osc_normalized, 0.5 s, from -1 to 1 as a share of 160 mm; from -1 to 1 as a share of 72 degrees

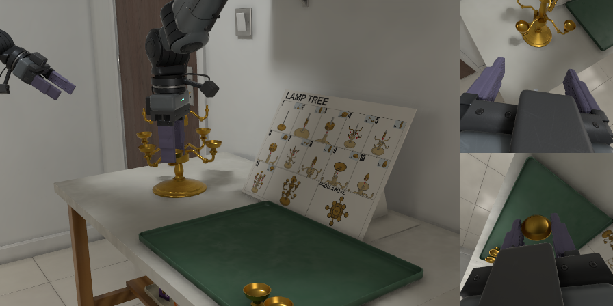R 67 -218 195, 0 0 -100, 99 15 0, 44. L 309 238 275, 24 -77 -59, -95 -30 0, 94. Base. Camera -828 -702 450, 90 36 -25, 37 -93 -2

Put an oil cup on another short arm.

[0.304, 0.403, 0.241, -0.002, -0.001, 0.078, 0.28, 0.000, 0.000, 0.000, 0.000, 0.000, 0.000, -1.00, 0.000, 0.000, 0.000]
